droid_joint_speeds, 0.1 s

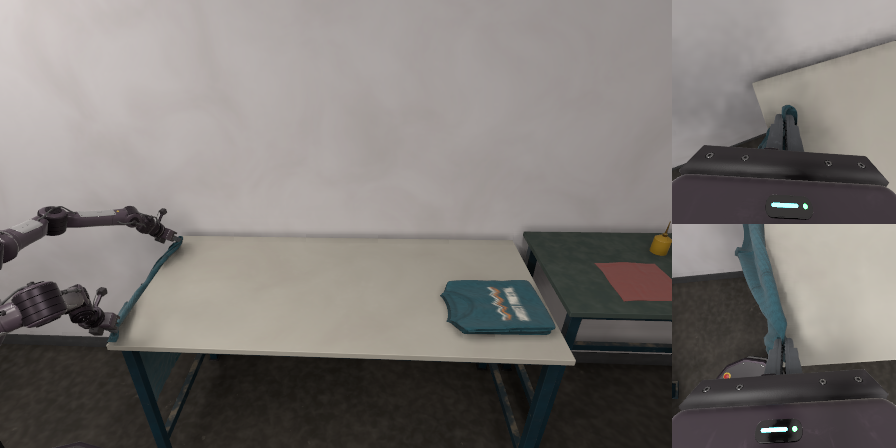R joints 104 -8 -122 102 -30 -11 125, 359 202 46, 16 48 -86, 95 -31 0, 3. L joints 67 71 -88 47 -32 -9 113, 549 770 45, 46 48 -74, 72 -69 0, 3. Torso joints 697. Base. Camera 850 -1122 1123, 21 84 -50, 97 -25 -3

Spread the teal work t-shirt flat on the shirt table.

[0.00, 0.00, 0.00, 0.00, 0.00, 0.00, 0.00, 1.00, 0.00, -0.01, 0.00, -0.01, 0.00, 0.00, 0.00, 1.00, 0.000, 0.187, -0.068, 0.01]
